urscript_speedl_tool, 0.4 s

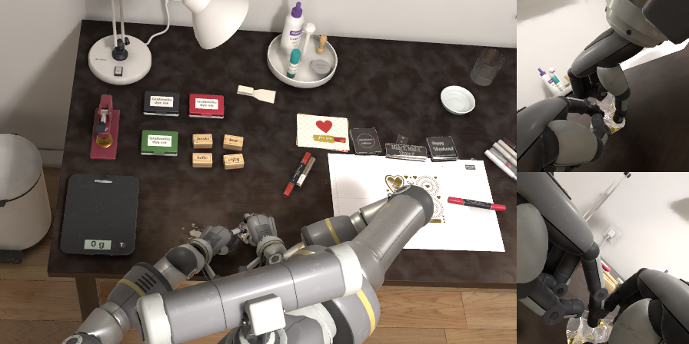R 172 1577 908, -14 88 45, -26 -47 84, 17, tips 13 18 105, 13 60 105, 6 37 63, -8 34 56, -18 33 50. L 128 1592 862, 34 91 23, -46 38 -80, 0, tips 27 -65 80, 24 -92 102, 5 -33 54, -8 -32 50, -18 -32 46. Camera 2360, 10 82 56, 99 -12 0

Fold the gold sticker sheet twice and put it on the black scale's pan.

speedl(in_tool([0.000, 0.000, 0.000, 0.00, 0.00, 0.00]), a=5) # right
rq_move(180) # right
set_thumb([0.000, 0.000, 0.000]) # right
set_index([0.000, 0.000, 0.000]) # right
set_middle([0.000, 0.000, 0.000]) # right
set_ring([0.000, 0.000, 0.000]) # right
set_little([0.000, 0.000, 0.000]) # right
speedl(in_tool([-0.006, 0.016, 0.037, 0.00, 0.00, 0.00]), a=5) # left
rq_move(255) # left
set_thumb([0.000, 0.000, 0.000]) # left
set_index([0.000, 0.000, 0.000]) # left
set_middle([0.000, 0.000, 0.000]) # left
set_ring([0.000, 0.000, 0.000]) # left
set_little([0.000, 0.000, 0.000]) # left
